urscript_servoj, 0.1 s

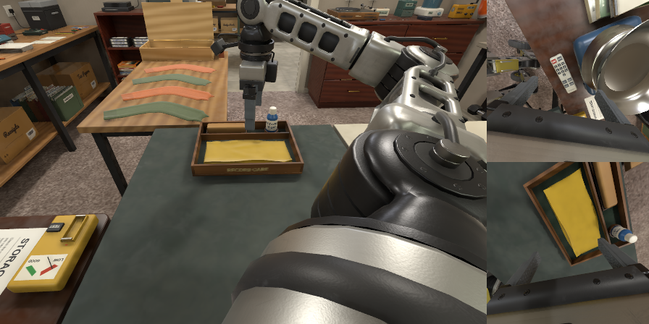R joints 101 95 -84 100 92 -107 -15, 321 -514 160, 0 -1 -100, 35 -94 1, 110. L joints 98 66 -71 132 104 -104 -22, 327 234 192, 14 -1 -99, 99 0 14, 110. Torso joints 307. Base. Head -59 39. Camera 84 -73 411, 40 -67 -63, -86 -52 0
servoj([1.7657, 1.6555, -1.4601, 1.7525, 1.6019, -1.8700, -0.2605]) # right
rq_move(0) # right
servoj([1.7113, 1.1487, -1.2321, 2.3006, 1.8091, -1.8143, -0.3860]) # left
rq_move(1) # left
set_torso([0.307])
set_base([0.000, 0.000, 0.0000])
set_head([-1.0287, 0.6798])

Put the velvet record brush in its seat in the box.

servoj([1.7645, 1.7089, -1.4463, 1.8201, 1.6248, -1.8848, -0.2078]) # right
rq_move(1) # right
set_base([0.000, 0.000, -0.0006])
